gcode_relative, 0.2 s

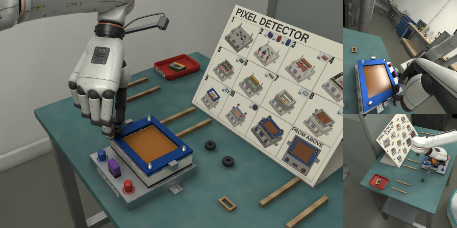R 488 13 102, 0 -1 -100, -90 -44 0, 24, tips 21 34 176, 22 98 178, 9 62 105, -14 57 93, -30 56 84. Base. Camera 68 -517 611, 61 52 -59, 64 -77 -2

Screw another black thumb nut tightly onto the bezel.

G91 G1 X0.3 Y0.1 Z2.2
